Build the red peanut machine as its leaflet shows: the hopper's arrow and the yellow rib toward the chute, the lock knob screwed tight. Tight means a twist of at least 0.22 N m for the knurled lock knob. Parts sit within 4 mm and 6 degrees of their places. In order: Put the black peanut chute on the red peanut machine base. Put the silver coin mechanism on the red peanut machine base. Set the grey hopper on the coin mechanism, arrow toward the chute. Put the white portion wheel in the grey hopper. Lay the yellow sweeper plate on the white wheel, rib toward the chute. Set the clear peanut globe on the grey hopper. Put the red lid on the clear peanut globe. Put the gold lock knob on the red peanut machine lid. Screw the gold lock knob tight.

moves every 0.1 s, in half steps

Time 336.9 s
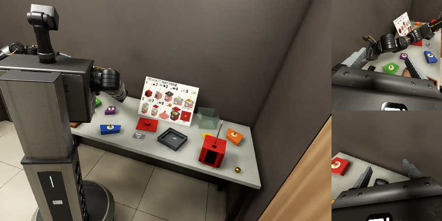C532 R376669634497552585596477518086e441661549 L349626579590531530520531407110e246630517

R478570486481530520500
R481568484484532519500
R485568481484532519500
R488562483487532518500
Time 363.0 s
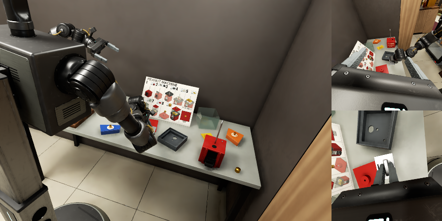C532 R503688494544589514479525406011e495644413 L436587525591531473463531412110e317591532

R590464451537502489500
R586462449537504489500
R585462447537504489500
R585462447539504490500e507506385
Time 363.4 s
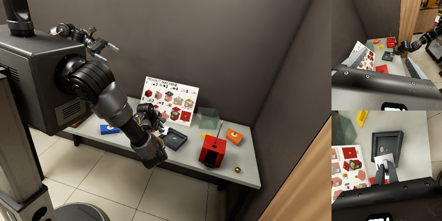C532 R521680484551579535480550416011e505643391 L436587524591531473463531412110e317591532

R583464446539504490500e478514384
R584464444537504489500e468510385
R584464444538504488500e481496392
R585464442538504488500e500480399
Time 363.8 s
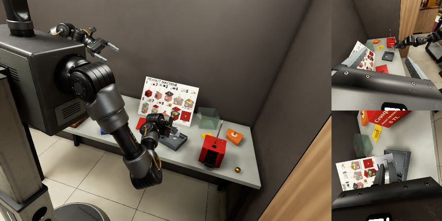C532 R538673472557563553482572433011e500645367 L436587524591531473463531412110e317591532

R585466442537504489500e512468405
R583470441537504489500e515462418
R586474440537506489500
R588474441539506489500
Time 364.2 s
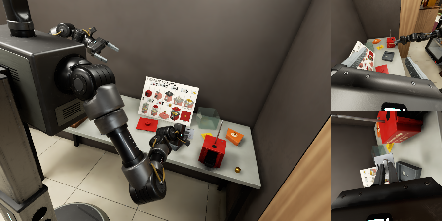C532 R556666460563542565487588455011e503638350 L436587524591531473463531412110e317591532

R590480442538504488500
R591486443538504488500
R596498448537504489500e502496492
R597512455535504489500e501508516
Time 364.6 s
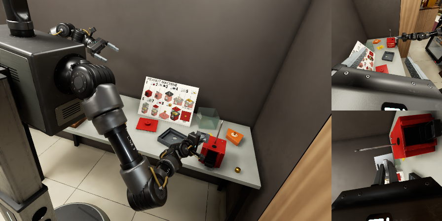C532 R575664448568519571493598481011e503635343 L436587524591531473464531412110e317591532

R590524467530506489500e499522542
R571536484524504492500
R545540496516502495500
R521536502508502497500
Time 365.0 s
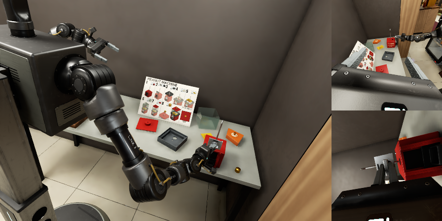C532 R590669444570502572499600498011e503640353 L436587524591531473464531412110e317591532

R506522501
R502508501
hold
hold
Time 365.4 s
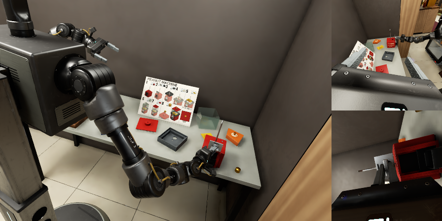C532 R592673444571500571500600500011e502641357 L436587524591531473464531412110e317591532

hold
R498502499
R496508498503498499500
R496510500
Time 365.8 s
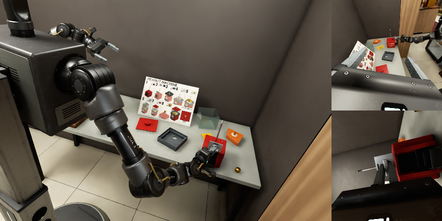C532 R591675444570500571500600500011e502642357 L436587524591531473464531412110e317591532

R498512504
R501512503
R500512500
R500508500
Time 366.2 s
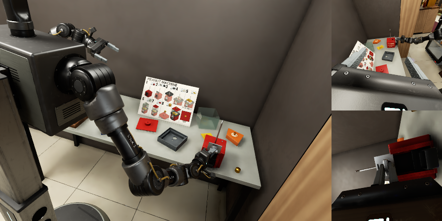C532 R591677444570499572500600501011e501643359 L436587524591531473464531412110e317591532

hold
hold
hold
R500518500
R498538499
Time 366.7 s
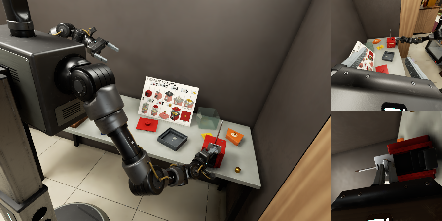C532 R591678444570499571500600501011e501643361 L436587524591531473464531412110e317591532

R498544499
R500538500
R500528500
R498522499499502502500
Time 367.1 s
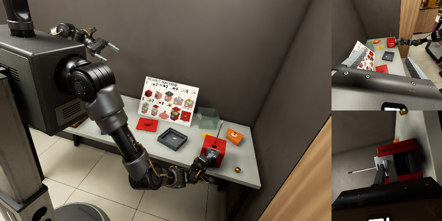C532 R591686444570499572500600501011e500645367 L436587524591531473464531412110e317591532

R500516500
R501514498
R500508500
R500502500
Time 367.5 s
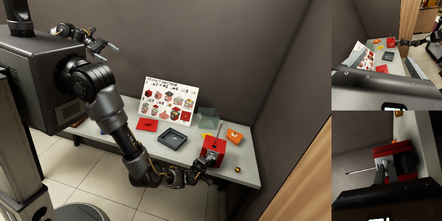C532 R591690444570500571500600500011e500646370 L436587524591531473464531412110e317591532

hold
hold
R500500500500500500514
R500500500500500500512
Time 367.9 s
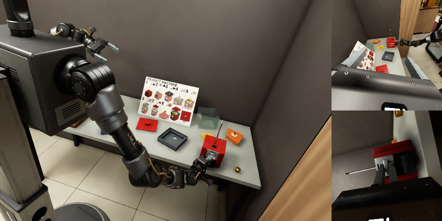C532 R591690444570500571500600500013e500646370 L436587524591531473464531412110e317591532

hold
hold
hold
hold
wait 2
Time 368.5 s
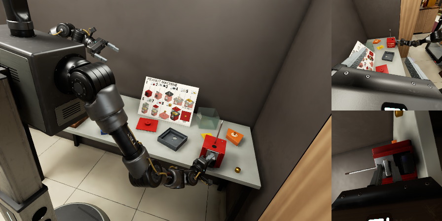C532 R591690444570500571500600500023e500646370 L436587524591531473464531412110e317591532

R480496481
R460488460498498499500
R441476443498496495500
R433460442498492490533e474480397
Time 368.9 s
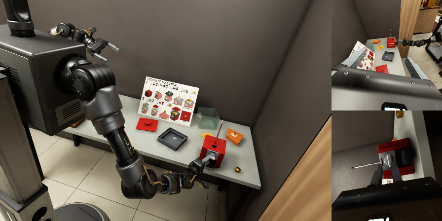C532 R584688437570500572501600499023e495646358 L436587525591531473463531412110e317591532

R431450454494486481500
R437442470488480474500
R441444484489476470500
R443448489489474470500
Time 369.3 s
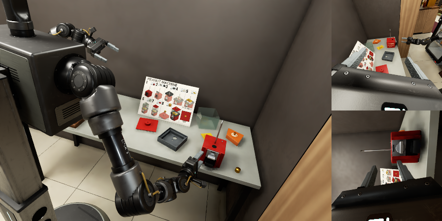C532 R571677430560495580517598493056e494638340 L436587524591531473463531412110e317591532

R443454493487474469500
R445456499487474469500
R445460503486474470500
R445464510487474473500
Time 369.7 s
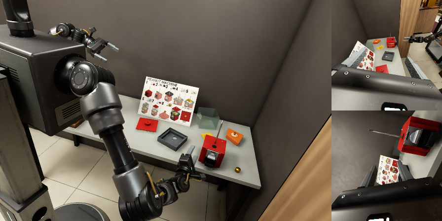C532 R558667430541493591541590488056e498629330 L436587524591531473464531412110e317591532

R445468515486474470500
R446474518486472470500
R448480523487472473500
R451484527486474475500e550454503
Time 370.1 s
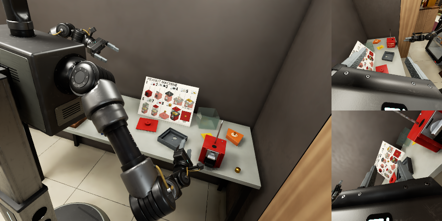C532 R548662433524496597558581489056e506619327 L436587524591531473464531412110e317591532

R452488534484474474500
R455492536485472472500
R458496539485472472500
R462502539486472475500
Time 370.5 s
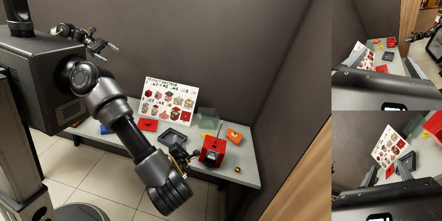C532 R538661442504505600576565494056e516611329 L436587524591531473464531412110e317591532

R466504541485472477500
R469508543484472474500
R472512542484472474500
R475516541484472474500
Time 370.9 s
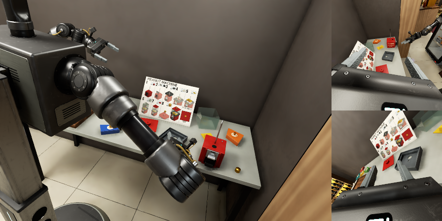C532 R532663451486517598587550504056e524607336 L436587524591531473464531412110e317591532

R477518540483470476500
R480518539483470476500
R485520539485470477500
R487522538485472477500
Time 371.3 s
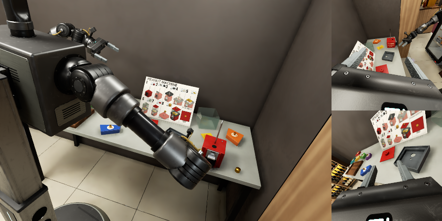C532 R528666458472529591591537516056e530605346 L436587524591531473464531412110e317591532

R488524537485472477500
R490524538484470474500
R494526535485470477500
R496528534485470477500
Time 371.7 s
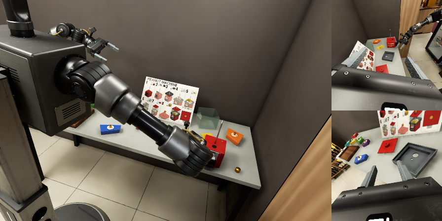C532 R526673466459546579591522534056e534607358 L436587524591531473464531412110e317591532

R497528532485470477500
R500528531485470477500
R504532531486468475500
R505532530488468476500
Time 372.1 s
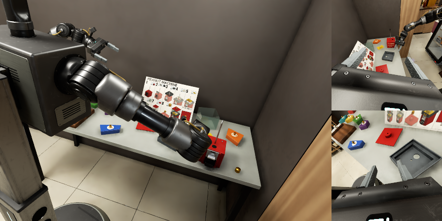C532 R527678472453559566586513550056e537607374 L436587524591531473464531412110e317591532

R509532527487468478500
R510532525487470478500
R513532522488470476500
R515532519488470476500
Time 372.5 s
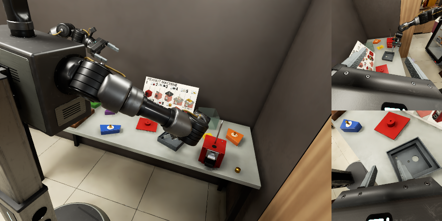C532 R529686478451573547572504569056e538606393 L436587524591531473464531412110e317591532

R516530517488470478500
R515528514491474482500
R512526511494480486500
R508524506496488489500
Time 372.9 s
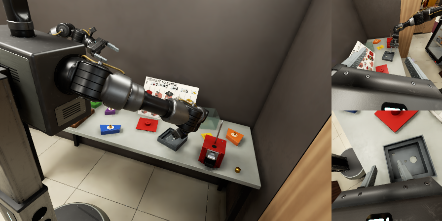C532 R532691480452580536560501580056e535604410 L436587525591531473464531412110e317591532

R500528504496494494500
R493534505
R493526505
hold
